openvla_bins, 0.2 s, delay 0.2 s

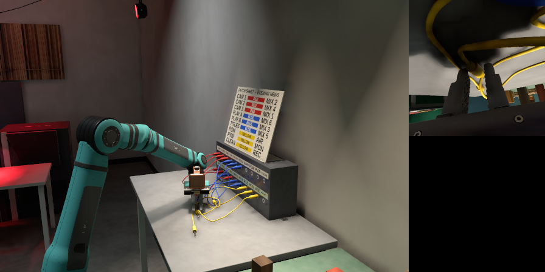R -30 309 1389, 4 84 -55, 100 -1 5, 20. Camera 604, -1 -98 -20

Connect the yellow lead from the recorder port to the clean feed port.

128 128 128 128 128 128 46
